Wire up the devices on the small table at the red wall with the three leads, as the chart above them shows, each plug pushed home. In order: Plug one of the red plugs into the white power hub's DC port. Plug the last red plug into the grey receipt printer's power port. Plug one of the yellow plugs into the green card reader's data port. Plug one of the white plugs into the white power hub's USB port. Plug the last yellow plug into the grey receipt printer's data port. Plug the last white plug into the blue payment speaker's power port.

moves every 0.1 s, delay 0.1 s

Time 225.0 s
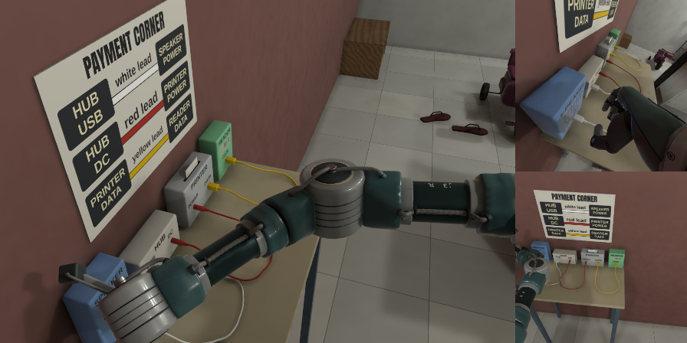C538 R458654354468594511531500595016t517525607i517569608m506543574r490540566l479540559e530605376

R524488492e501479509
R513494495e501485505
R505498498
hold
hold
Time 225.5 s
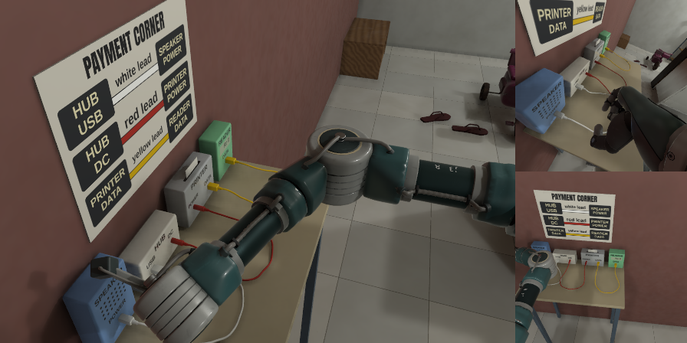C538 R466649351468594511532500595016t517525607i517569608m506543574r490540566l479539560e531599379

hold
hold
hold
hold
hold
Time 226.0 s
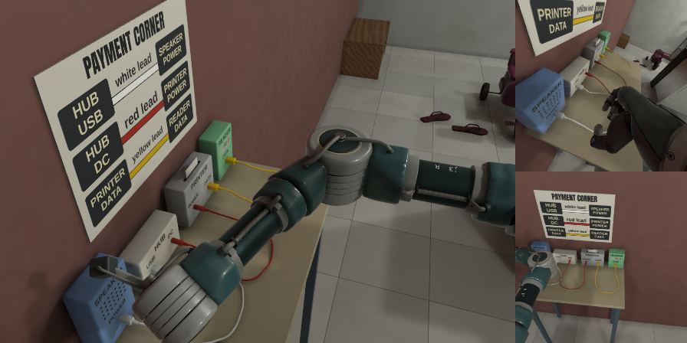C538 R466649351468594510532500595016t517525607i517569608m506543574r490540566l479539560e531599379

hold
hold
hold
hold
hold
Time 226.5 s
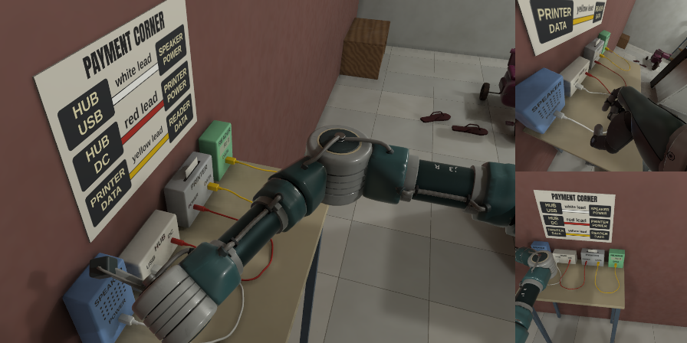C538 R466649351468594510532500595016t517525607i517569608m506543574r490540566l479539560e531599379

done
